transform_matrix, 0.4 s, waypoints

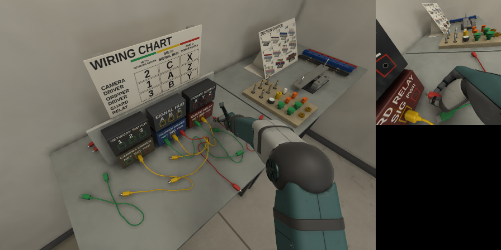R 475 629 50, -19 74 -65, 96 0 -28, 3, tips 15 34 124, 16 57 125, 7 45 63. Base. Head 53 49. Camera -13 235 698, 40 53 -75, 79 -61 0
matrix: 0.208 0.960 -0.187 0.475 0.676 -0.003 0.737 0.629 0.707 -0.280 -0.650 0.050; gripper: 0.003; thumb: 0.015 0.034 0.124; index: 0.016 0.057 0.125; middle: 0.007 0.045 0.063
base: 0.000 0.000 0.000
head: 0.918 0.849

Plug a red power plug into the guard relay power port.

matrix: 0.214 0.958 -0.192 0.468 0.680 -0.005 0.733 0.650 0.701 -0.288 -0.652 0.047; gripper: 0.000; thumb: 0.020 0.068 0.106; index: 0.024 0.023 0.105; middle: 0.006 0.045 0.063
base: 0.000 0.000 0.001
